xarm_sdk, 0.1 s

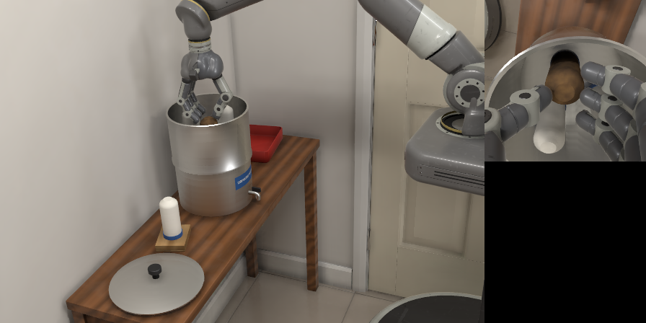R 715 153 970, -1 0 -100, 95 33 0, 29, tips 0 -26 175, 30 25 178, 0 26 178, -30 24 178. Base. Camera -245 1401 1640, 50 -73 -47, -84 -53 -7
arm.set_servo_cartesian([715.2, 153.3, 970.1, -179.7, -0.4, 109.0])
arm.set_gripper_position(163)
arm.move_thumb(0.0, -26.3, 175.5)
arm.move_index(30.3, 24.5, 177.8)
arm.move_middle(0.0, 26.3, 178.5)
arm.move_ring(-30.3, 24.2, 177.6)
base.move(0.0, 0.0, 0.0)

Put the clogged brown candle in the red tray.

arm.set_servo_cartesian([716.2, 152.9, 970.0, -179.7, -0.4, 109.0])
arm.set_gripper_position(315)
arm.move_thumb(0.0, -41.3, 175.5)
arm.move_index(30.3, 38.7, 178.6)
arm.move_middle(0.0, 39.3, 177.5)
arm.move_ring(-30.3, 38.3, 178.4)
base.move(-0.1, 0.0, 0.0)
